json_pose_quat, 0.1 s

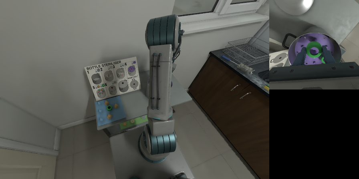R 478 -279 205, -1 1 -100, -81 -59 0, 44. Base. Head -18 52. Camera -5 126 781, 58 -19 -79, -31 -95 0
{"arm": {"position": [0.478, -0.279, 0.205], "rotation": [0.002, -0.892, 0.452, 0.005], "gripper": 0.044}, "base": [0.000, 0.000, 0.000], "head": [-0.316, 0.915]}

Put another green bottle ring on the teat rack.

{"arm": {"position": [0.477, -0.282, 0.169], "rotation": [0.003, -0.890, 0.456, 0.000], "gripper": 0.031}, "head": [-0.317, 0.915]}
